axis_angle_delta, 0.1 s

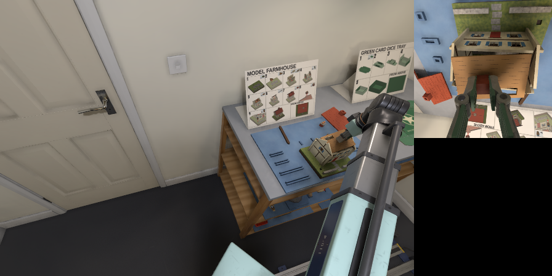R 749 39 1000, 27 8 -96, -79 60 -17, 17. Base. Camera 17 215 1590, 51 38 -77, 59 -81 0

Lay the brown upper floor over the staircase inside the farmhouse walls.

position: 0.2 -0.1 -0.6; rotation: 0.58 0.81 0.00 6.3; gripper: 1.0
base: 0.0 0.0 0.0
